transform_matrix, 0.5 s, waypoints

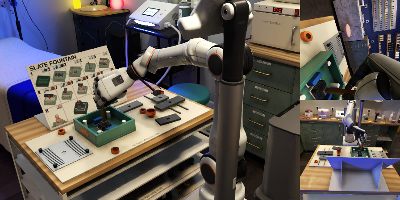R 615 73 134, 69 2 -73, 2 100 5, 0, tips 22 50 176, 23 78 178, 9 64 89, -14 61 79, -31 59 72. Base. Camera -447 727 740, 68 -59 -43, -67 -74 -5
matrix: -0.726 0.024 0.687 0.615 0.051 0.998 0.020 0.073 -0.685 0.049 -0.726 0.134; gripper: 0.000; thumb: 0.022 0.050 0.176; index: 0.023 0.078 0.178; middle: 0.009 0.064 0.089; ring: -0.014 0.061 0.079; little: -0.031 0.059 0.072
base: 0.000 0.000 0.000

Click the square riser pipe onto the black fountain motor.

matrix: -0.726 0.024 0.687 0.614 0.052 0.998 0.020 0.071 -0.685 0.050 -0.726 0.120; thumb: 0.023 0.062 0.172; index: 0.025 0.067 0.173; middle: 0.009 0.063 0.089; ring: -0.014 0.060 0.080; little: -0.030 0.059 0.072
base: 0.000 0.000 -0.001
